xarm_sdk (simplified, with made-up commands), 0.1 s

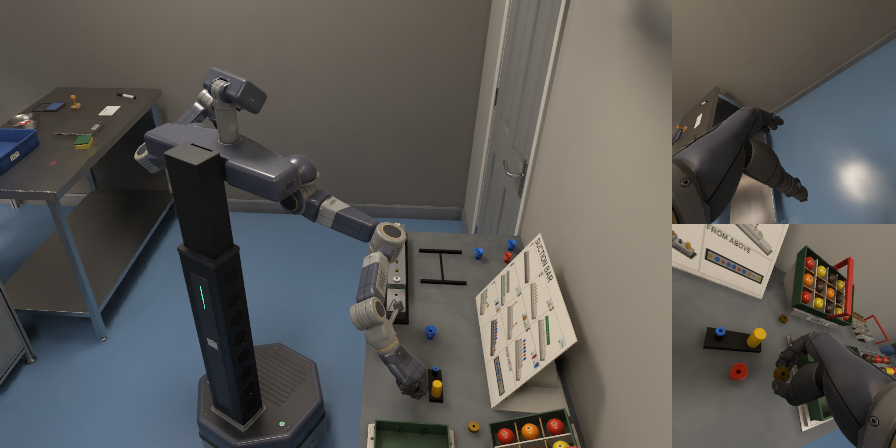R -152 -723 912, 0 -1 -100, -1 -100 1, 17, tips 16 31 124, 23 63 125, 6 65 125, -10 40 59, -21 39 53. L 425 449 1072, 0 0 -100, -82 -57 0, 96, tips 15 12 123, 21 -106 124, 4 -106 125, -13 -107 122, -28 -104 102. Base. Camera -975 -1102 2023, 67 48 -56, 57 -82 -2
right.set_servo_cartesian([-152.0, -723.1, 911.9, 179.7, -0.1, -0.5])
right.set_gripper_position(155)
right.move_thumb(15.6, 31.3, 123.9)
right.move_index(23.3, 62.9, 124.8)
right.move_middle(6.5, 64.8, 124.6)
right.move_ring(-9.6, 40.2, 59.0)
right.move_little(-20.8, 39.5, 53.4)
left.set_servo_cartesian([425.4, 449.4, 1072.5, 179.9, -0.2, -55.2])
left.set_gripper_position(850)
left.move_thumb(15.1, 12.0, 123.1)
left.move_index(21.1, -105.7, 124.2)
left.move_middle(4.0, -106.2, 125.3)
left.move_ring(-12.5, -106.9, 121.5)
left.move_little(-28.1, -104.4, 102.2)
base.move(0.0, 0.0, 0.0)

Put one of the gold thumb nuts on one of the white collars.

right.set_servo_cartesian([-152.0, -723.4, 913.6, 179.8, -0.2, -0.5])
right.set_gripper_position(24)
right.move_thumb(16.4, 42.3, 120.9)
right.move_index(22.6, 58.0, 123.5)
right.move_middle(6.3, 58.7, 122.5)
right.move_ring(-10.0, 41.2, 56.1)
right.move_little(-21.0, 40.7, 51.7)
left.set_servo_cartesian([425.3, 449.4, 1072.2, 179.8, -0.2, -55.2])
base.move(0.0, 0.1, 0.0)
